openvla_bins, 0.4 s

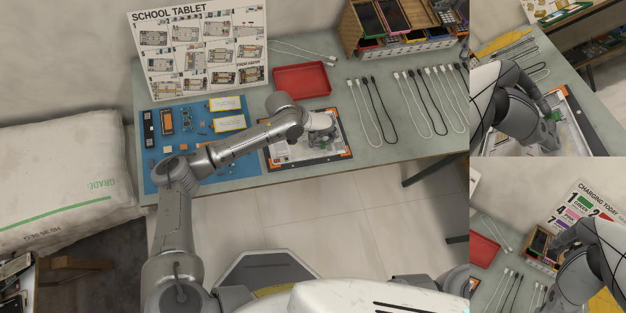R 437 -255 618, 1 36 93, -6 -93 36, 104, tips 9 -10 133, 25 112 135, 7 113 135, -11 113 131. L 283 -39 994, 24 53 81, -96 26 12, 1, tips 18 -39 122, 19 -64 124, 7 -48 70, -11 -46 62. Base. Camera 956, -1 -36 -93

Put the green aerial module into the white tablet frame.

128 128 128 128 128 128 255 128 128 128 128 128 128 128 128 128 128 128 128 148 130 138 128 130 127 0 128 128 129 128 128 128 128 128 128 128 128 128 128 128 128
